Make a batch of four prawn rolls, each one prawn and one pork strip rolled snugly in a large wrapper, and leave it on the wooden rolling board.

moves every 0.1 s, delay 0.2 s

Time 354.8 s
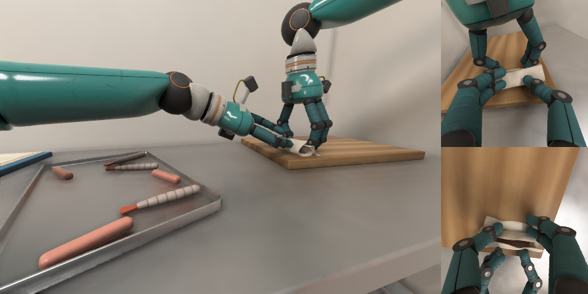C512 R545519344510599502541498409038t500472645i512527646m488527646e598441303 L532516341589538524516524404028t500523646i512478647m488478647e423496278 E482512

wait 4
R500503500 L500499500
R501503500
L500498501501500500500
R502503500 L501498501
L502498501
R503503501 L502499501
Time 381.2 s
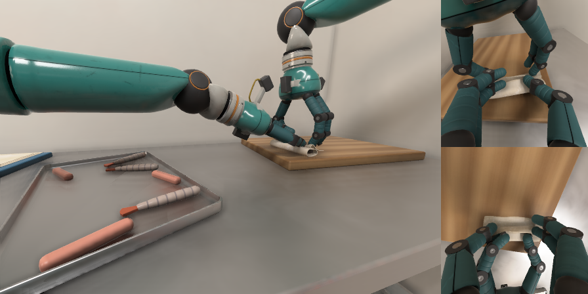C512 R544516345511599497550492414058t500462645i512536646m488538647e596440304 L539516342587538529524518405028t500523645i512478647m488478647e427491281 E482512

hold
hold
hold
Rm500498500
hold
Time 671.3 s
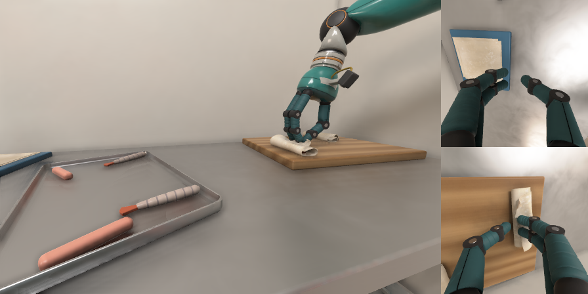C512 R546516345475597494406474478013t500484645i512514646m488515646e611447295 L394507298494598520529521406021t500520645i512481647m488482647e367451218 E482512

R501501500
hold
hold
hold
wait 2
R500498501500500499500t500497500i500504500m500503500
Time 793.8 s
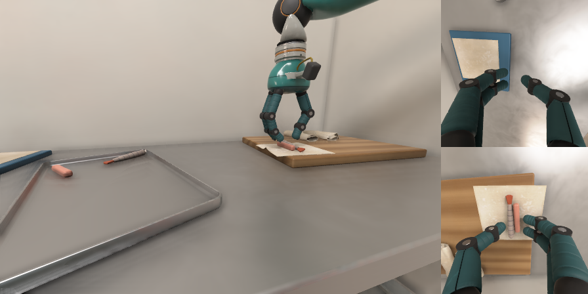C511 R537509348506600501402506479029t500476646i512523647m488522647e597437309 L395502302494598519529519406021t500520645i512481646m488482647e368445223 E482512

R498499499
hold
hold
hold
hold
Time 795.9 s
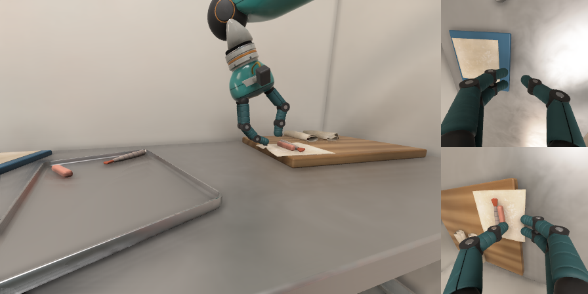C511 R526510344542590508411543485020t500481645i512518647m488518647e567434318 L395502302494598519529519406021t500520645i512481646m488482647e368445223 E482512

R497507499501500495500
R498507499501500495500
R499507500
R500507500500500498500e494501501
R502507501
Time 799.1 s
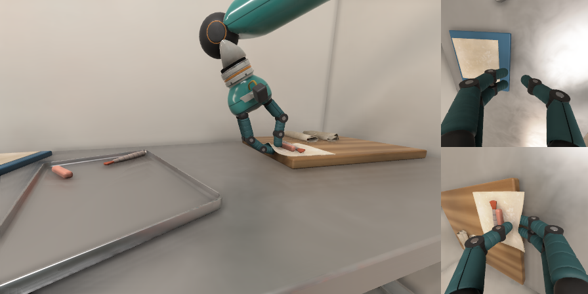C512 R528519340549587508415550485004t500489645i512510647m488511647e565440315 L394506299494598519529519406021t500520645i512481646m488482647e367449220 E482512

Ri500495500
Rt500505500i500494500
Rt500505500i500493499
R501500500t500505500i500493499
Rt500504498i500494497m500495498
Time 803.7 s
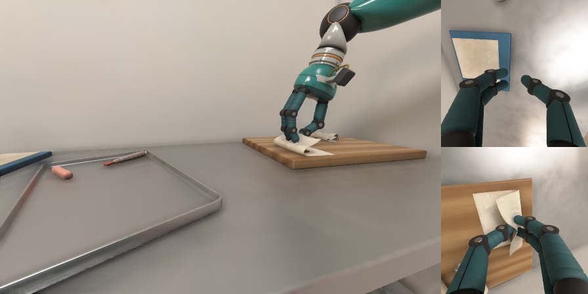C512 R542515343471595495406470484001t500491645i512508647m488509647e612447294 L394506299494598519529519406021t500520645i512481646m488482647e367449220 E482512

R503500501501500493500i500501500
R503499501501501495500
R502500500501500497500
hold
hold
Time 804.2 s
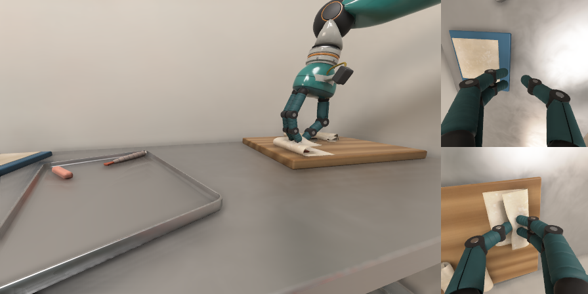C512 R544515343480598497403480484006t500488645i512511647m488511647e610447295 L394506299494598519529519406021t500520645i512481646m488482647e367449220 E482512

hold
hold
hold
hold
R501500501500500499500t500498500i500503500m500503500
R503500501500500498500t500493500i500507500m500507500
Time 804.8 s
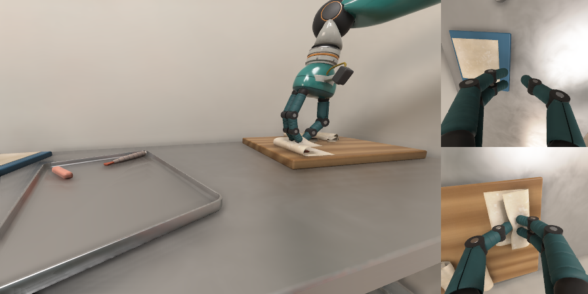C512 R544515343481598497403480484006t500488645i512511647m488511647e610447295 L394506299494598519529519406021t500520645i512481646m488482647e367449220 E482512

R503501501500500496500t500494500e497496501
R503501501501500495500
R502500500501500496500m500502500
R501499499501500496500
R500497500501500495500
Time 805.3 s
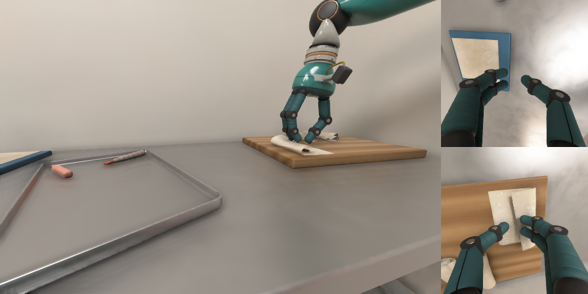C512 R546515344487599498402487483018t500482645i512517647m488517647e609445296 L394506299494598519529519406021t500520645i512481646m488482647e367449220 E482512

R499495500501500495500
R497493500501500496500
R497492500500500496500
R498495500
R499498500500500499500
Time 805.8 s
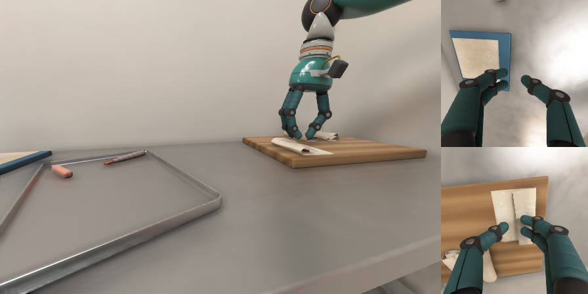C512 R545512344495600499402495483019t500482645i512518647m488518647e607444297 L394506299494598519529519406021t500520645i512481646m488482647e367449220 E482512

R500500500
hold
hold
R500500500500511500500t500491500i500508500m500508500
R500500500499524500500
R500500500498536500500e499497500
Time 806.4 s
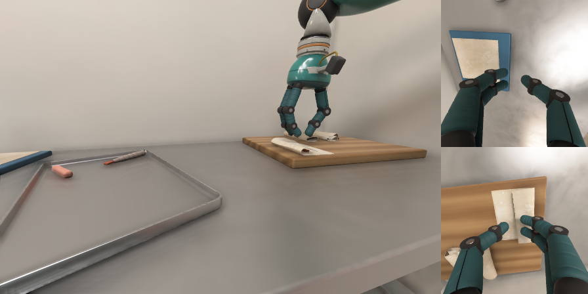C512 R545511344496600499401496486019t500482645i512518647m488518647e606443298 L394506299494598519529519406021t500520645i512481646m488482647e367449220 E482512

R500501500498545500500
R500500500498549500500
R500500500498551499500i500501500m500501500e499497499
R500499500498551499500
R500499500498550500500
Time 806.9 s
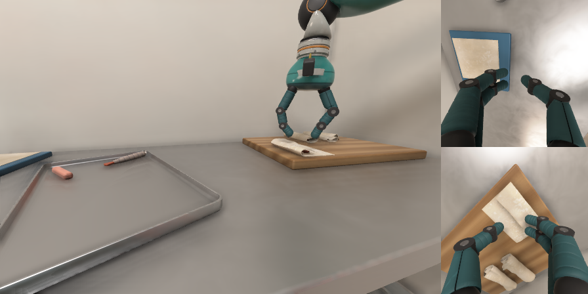C512 R545512343496600499414497551035t500473645i512525647m488525647e606443298 L394507299494598519529519406021t500520645i512481646m488482647e367449220 E482512

R501500500499550500500e500496499
R501501500498551500500
R499500500498551500500
R500501500498551499500
R500499500498550499500e498496499
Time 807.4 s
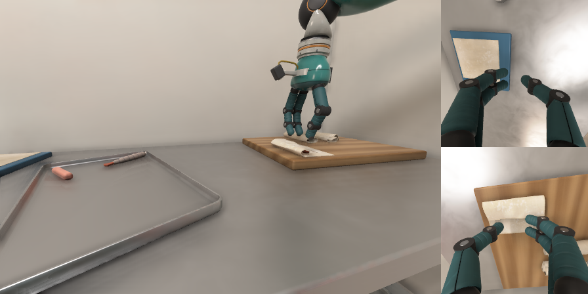C512 R545512343496600499504501600036t500473645i512526647m488526647e605441298 L394507299494598519529519406021t500520645i512481646m488482647e367449220 E482512

R500499500498550500500
R500499500498551500500
R500499500499549500500
R500500500499540500500e498496500
R500500500499528500500
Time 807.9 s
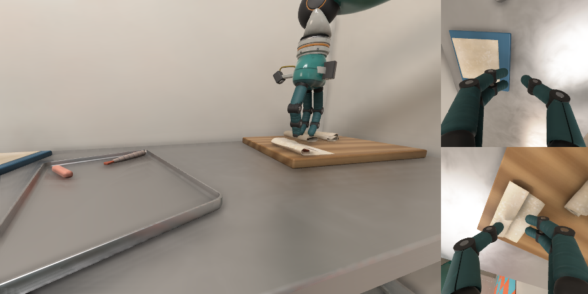C512 R545511344496600499584504554036t500473645i512526647m488526647e605440298 L394506299494598519529519406021t500520645i512481646m488482647e367449220 E482512

R499500501499515500500
hold
R500500500500501500500
hold
hold
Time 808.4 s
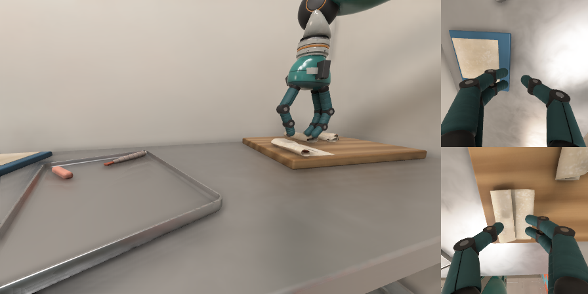C512 R545512344496600499598504521036t500473645i512526647m488526647e604439298 L394506299494598519529519406021t500520645i512481646m488482647e367449220 E482512

R498500499500499499500
R496501499
R494502498501500498500
R493502498
R492502498500500498500
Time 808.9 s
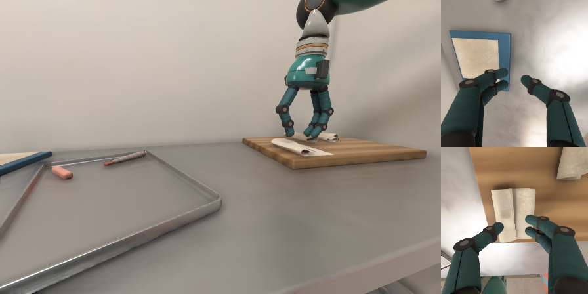C512 R544512343497600500598503521036t500473645i512526647m488526647e603439298 L394506299494598519529519406021t500520645i512481646m488482647e367449220 E482512

R492502498500500497500
R492504498501500497500
R493505498501500498500
R496506499
R498505500500500499500
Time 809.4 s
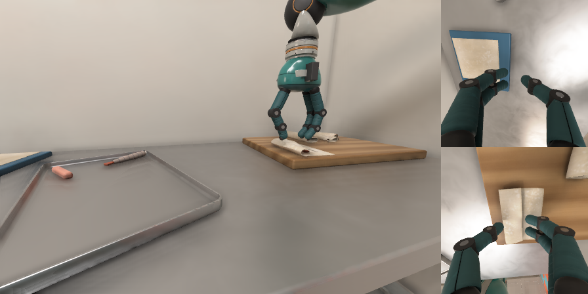C512 R540513342502600501598498521036t500473645i512526647m488526647e599438301 L394506299494598519529519406021t500520645i512481646m488482647e367449220 E482512

hold
hold
hold
R499502500
R498505501
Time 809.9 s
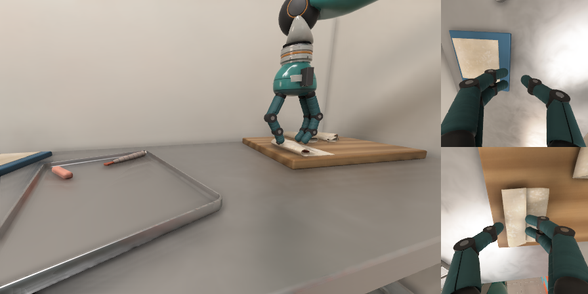C512 R539515342503600501598497521036t500473645i512526647m488526647e598438302 L394506299494598519529519406021t500520645i512481646m488482647e367449220 E482512

R498505500
R499504500
R500504500
R500504501
R500504501
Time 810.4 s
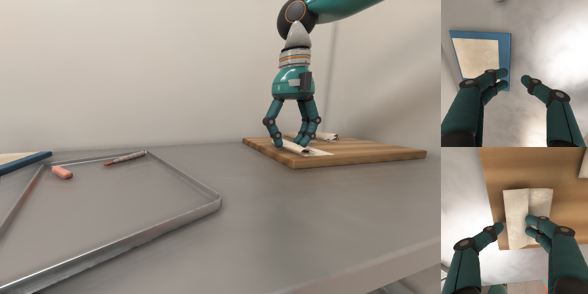C512 R538517342503600501598497521036t500473645i512526647m488526647e597439303 L394506299494598519529519406021t500520645i512481646m488482647e367449220 E482512

R500503500
hold
hold
hold
Rt500505500i500495500m500494500
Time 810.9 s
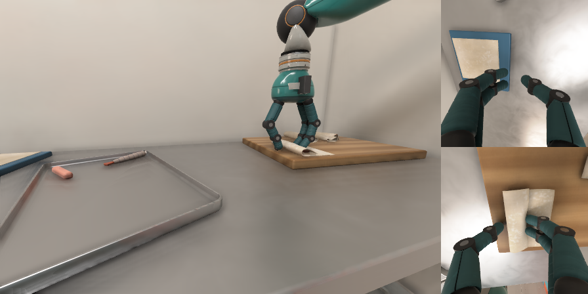C512 R538518342503600501598497521036t500473645i512526647m488526647e597439303 L394506299494598519529519406021t500520645i512481646m488482647e367449220 E482512

hold
Ri500495500
Rt500501500i500499500m500499500
Rt500503499i500497499m500497499
hold
hold
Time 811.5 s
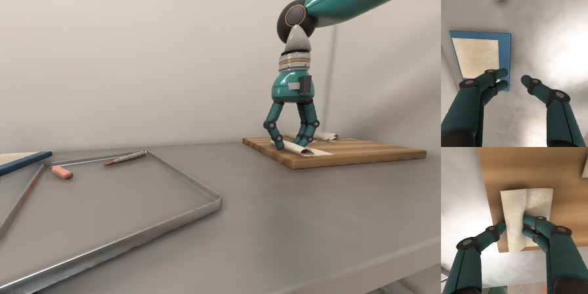C512 R538518342503600501598497521027t500477645i512522647m488521647e597439303 L394506299494598519529519406021t500520645i512481646m488482647e367449220 E482512

hold
R500500500
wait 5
R501499500
R501499500500499500500
R500499500500494500500
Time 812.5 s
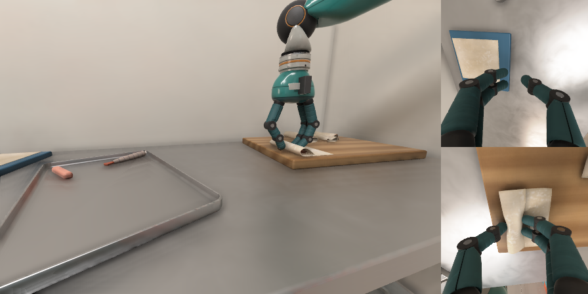C512 R538519342503600501598497521023t500479645i512520646m488519646e597439303 L394506299494598519529519406021t500520645i512481646m488482647e367449220 E482512

R500500500499487500500e499498500
R500500500499479500500
R500500501499473500500
R500501500499470500500
R500500500499470500500
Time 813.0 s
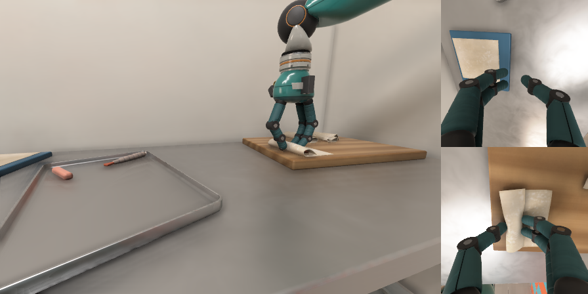C512 R538518342503600501590497544023t500479645i512520646m488518646e597440303 L394507299494598519529519406021t500520645i512481646m488482647e367449220 E482512

R500500500499470500500e500500499
R500500500499470500500
R499499500499470500500
R500500500499470500500
R500501500499470499500
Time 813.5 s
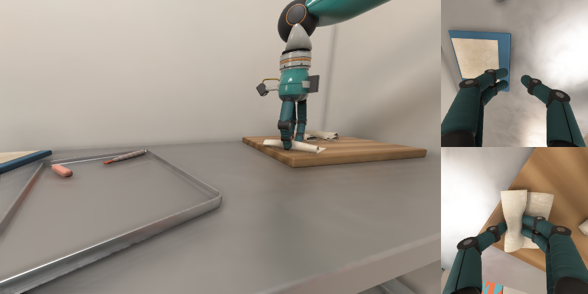C511 R539514346503600501550498586023t500479645i512520646m488518646e598436307 L395502302494598519529519406021t500520645i512481646m488482647e368445223 E482512

R500500500500470499500e499499501
R499499500499470500500
R500500500499470500500
R501501500499470500500
R500500500499470500500
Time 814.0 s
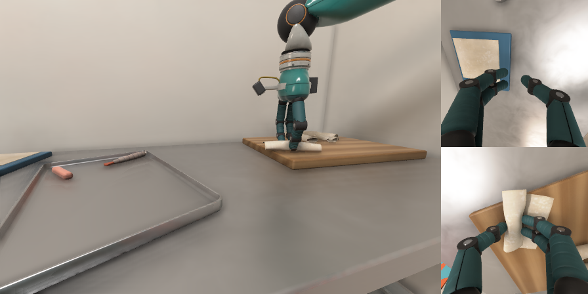C512 R538518342503600501495500600022t500479645i512520646m488518646e598441303 L394506299494598519529519406021t500520645i512481646m488482647e367449220 E482512

R500500500499470500500
R500500500499470500500e500499500
R501500500499470499500
R500500500499470499500
R500501500499470500500
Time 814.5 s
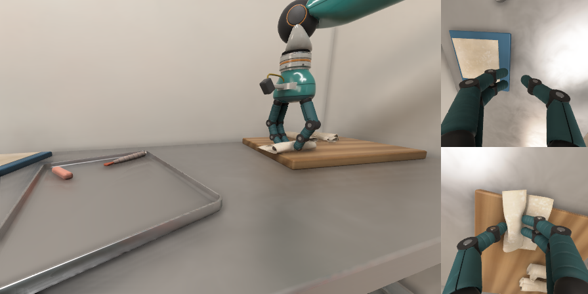C512 R539518342503600501441501581022t500479645i512520646m488518646e598442303 L394506299494598519529520406021t500520645i512481646m488482647e367449220 E482512

R500500501499470500500
R500500500499470500500
R500500500499470500500e499499499
R500500500499470500500
R500500499499470499500
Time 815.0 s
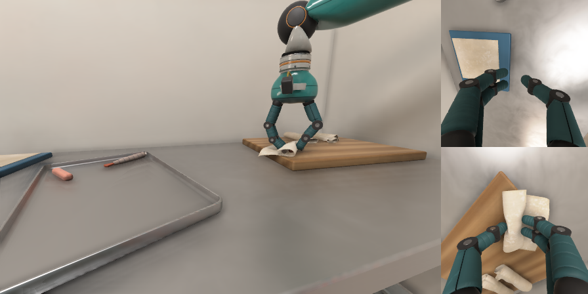C512 R539519342503600501407503536023t500479645i512520646m488518646e599444303 L394507299494598519529519406021t500520645i512481646m488482647e367450220 E482512

R500500500499470499500
R499501500499470500500
R499500500499470500500
R500500500499472500500e500499500
R500501501499477500500
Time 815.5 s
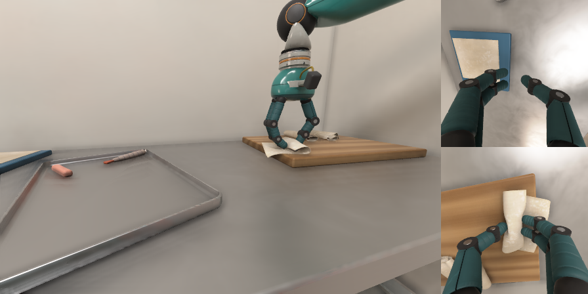C511 R539514347503600501402503478023t500479645i512520646m488518646e599440308 L395502303494598519529519406021t500520645i512481646m488482647e368445223 E482512

R500500501500483500500
R500500500500491500500
hold
hold
R500500500501502500500
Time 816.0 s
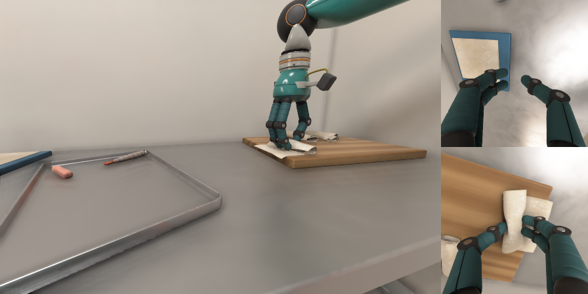C512 R538518343503600501414503448023t500479645i512520646m488518646e599444304 L394506299494598519529519406021t500520645i512481646m488482647e367449220 E482512

R500501500501505501500
R500501500500508501500
R501501500500511501500
R501501500500512501500
R500500500499511501500
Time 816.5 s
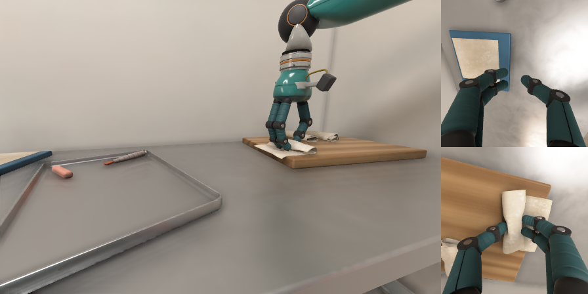C512 R538518343502600501411503455022t500479645i512520646m488518646e599444304 L394506299494598519529519406021t500520645i512481646m488482647e367449220 E482512

R500500501499511501500
R500501501500511501500
R500501501500509501500
R500500500500506501500
R500500500500503500500
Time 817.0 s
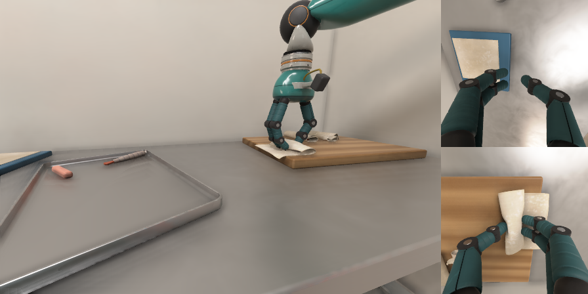C512 R538518343500600500403500475022t500479645i512520646m488518646e600445303 L394506299494598519529519406021t500520645i512481646m488482647e367449220 E482512

hold
hold
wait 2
Rt500500501i500500501m500501500
R500499500t500496501i500504501m500505501
R500498500t500492501i500508501m500509501
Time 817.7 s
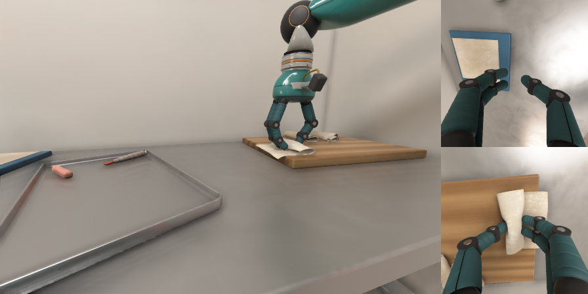C512 R538518343500600500402500481022t500479645i512520646m488518646e600445303 L394506299494598519529519406021t500520645i512481646m488482647e367449220 E482512

R500498500t500491500i500509500m500510500
R500496500m500507500e499495499
R500493500
R499491500500500498500i500501500
R498491500501500496500
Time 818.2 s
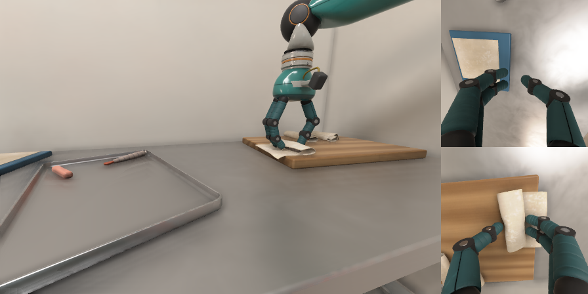C512 R538517343500600500402500481041t500470645i512528647m488528647e600443303 L394506299494598519529519406021t500520645i512481646m488482647e367449220 E482512

R495490501502501493500
R494490500502501491500
R496494500501501494500
hold
hold
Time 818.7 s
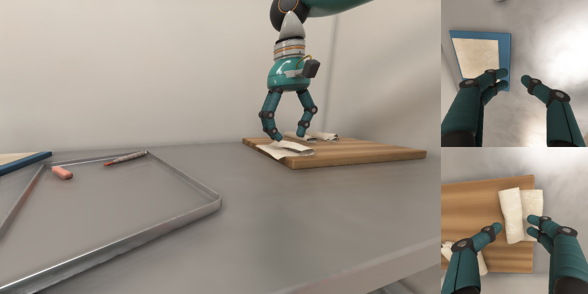C512 R537512343510599502402510482042t500470645i512529647m488529647e595441305 L394506299494598519529519406021t500520645i512481646m488482647e367449220 E482512

hold
hold
R499500500500500498500t500504500i500496500m500496500
R497500500500500497500t500511500i500489500m500489500
R494500500501500496500t500506499i500495499m500495499
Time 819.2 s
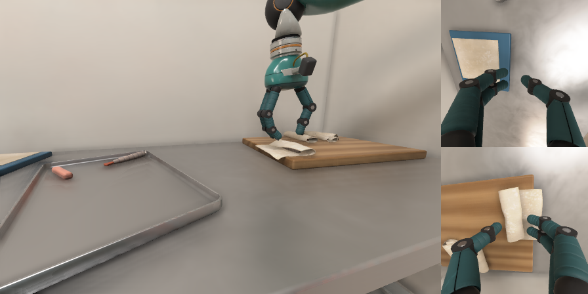C512 R537512343512599502402512482042t500470645i512529647m488529647e594441306 L394506299494598519529519406021t500520645i512481646m488482647e367449220 E482512

R492500499501500496500t500502500i500498500m500498500
R491501498501500495500t500504500i500495500m500496500
R491501498501500494500t500510497i500492498m500492498
R490501498501500493500t500502500i500498500m500497500
R490502497501500493500t500503499i500497499m500497499
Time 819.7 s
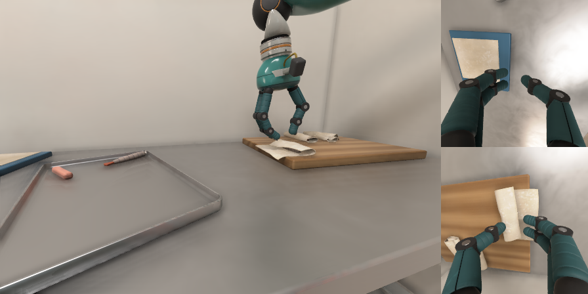C512 R533512342520598504404521483026t500478645i512521647m488521647e586440309 L394506299494598519529519406021t500520645i512481646m488482647e367449220 E482512

R491502498502500493500t500510497i500491498m500492498
R491502498502500493500t500501500i500499500m500499500
R491502498501500493500t500508497i500494498m500493498e479496505
R492503499501500493500t500494503i500505502m500504502
R493504499502500493500i500504502
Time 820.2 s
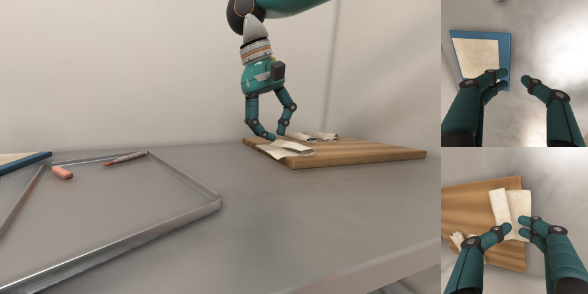C512 R528513341533594506407534483010t500487643i512514645m488514645e575439313 L395506299494598519529519406021t500520645i512481646m488482647e367449220 E482512

R494506498501499493500
R494506499501500493500
R494507499501500493500
R495507499501500494500
R496507499501500495500
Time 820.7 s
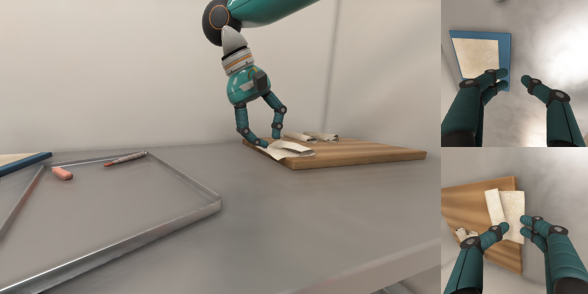C512 R525515341544589508412545484018t500482645i512517647m488517647e567440315 L394507299494598519529519406021t500520645i512481646m488482647e367449220 E482512

R497508500501500496500
R499509499501500496500
R501508500
R503506501500500499500
R505504501
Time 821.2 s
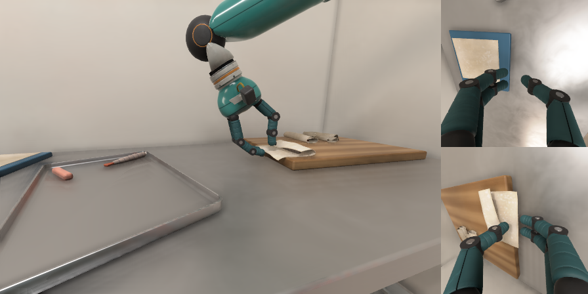C512 R524520340553584510417554485018t500482645i512517647m488517647e559443317 L394507299494598519529519406021t500520645i512481646m488482647e367449220 E482512

R507503502
R507501502
R505500501
hold
hold
